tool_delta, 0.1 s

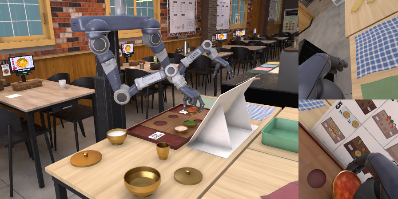R 218 452 1313, 0 100 0, 90 0 -43, 61, tips 15 8 124, 24 83 125, 6 85 125, -10 43 56, -22 41 51. L 482 364 1711, 0 100 0, -94 0 35, 96, tips 15 12 123, 21 -106 124, 4 -106 125, -13 -107 122, -28 -104 102. Base. Camera 547, -1 28 96, 100 4 0

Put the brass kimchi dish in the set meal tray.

R538515513500500500486t502522498i499488499m500488498r500500500l500500500 L500500500 B500500500
